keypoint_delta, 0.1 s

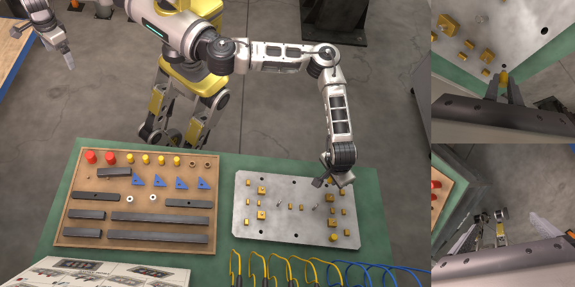R -461 806 804, 0 100 0, -75 0 66, 110. L 431 955 459, 23 97 12, -42 -1 91, 19. Base. Camera 1032, 5 85 52, 100 -6 0

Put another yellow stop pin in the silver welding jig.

R500500500 L500511499508501483492500516 B500500500
